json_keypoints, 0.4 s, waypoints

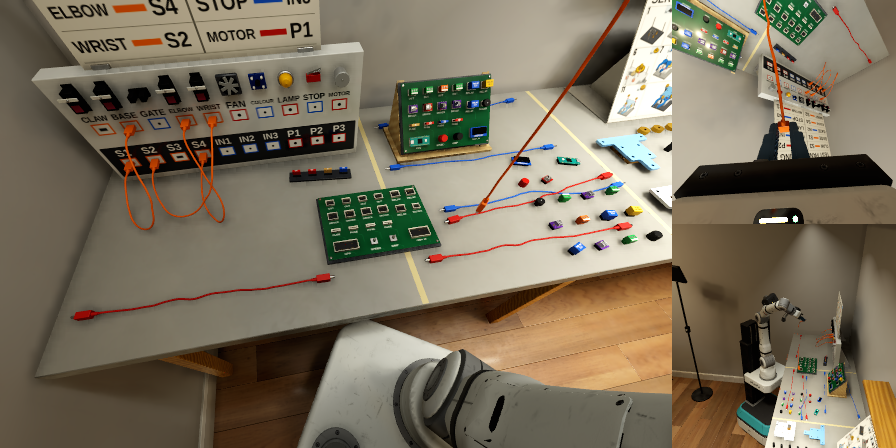R 356 92 496, 22 71 -67, -96 30 -1, 15. Base. Head 21 56. Camera -10 175 498, 52 20 -83, 36 -93 0
{"arm": {"points": [329.5, 7.0, 576.5, 372.9, 86.9, 496.3, 339.6, 97.2, 496.1]}, "base": [0.0, 0.0, 0.000], "head": [0.365, 0.976]}

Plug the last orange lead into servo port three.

{"arm": {"points": [268.2, 133.6, 576.4, 287.4, 222.9, 497.9, 267.5, 224.8, 497.8]}, "base": [0.2, 0.0, 0.000], "head": [0.364, 0.976]}
